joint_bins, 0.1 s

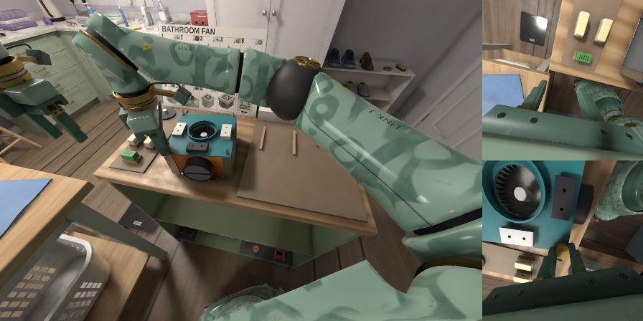R joints 106 -6 -81 66 -133 123 118, 521 81 971, 0 0 -100, -100 -3 0, 24. L joints 128 42 -109 81 144 -111 44, 578 282 1014, 0 0 -100, -47 -88 0, 60. Torso joints 233. Base. Head -17 50. Camera 186 -22 1262, 61 -19 -77, -29 -96 0

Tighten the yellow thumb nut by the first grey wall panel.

128 128 128 128 128 128 130 1 128 128 128 128 128 128 128 140 128 128 128 128 128 128
